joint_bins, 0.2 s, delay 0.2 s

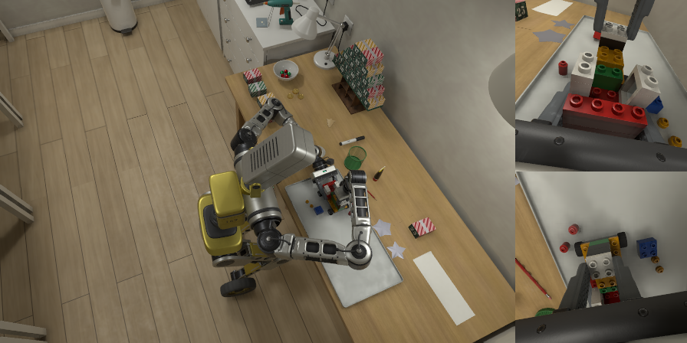R joints 104 29 -93 103 -77 90 -25, 412 -75 107, 0 1 -100, -99 -16 0, 31. L joints 63 50 -86 114 122 -19 122, 402 -10 41, 15 -94 -31, -99 -15 0, 64. Torso joints 231. Base. Camera -115 -569 1454, 14 46 -88, 97 -24 2

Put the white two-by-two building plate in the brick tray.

133 136 127 154 106 116 146 48 128 128 128 128 128 128 128 124 128 128 128 128
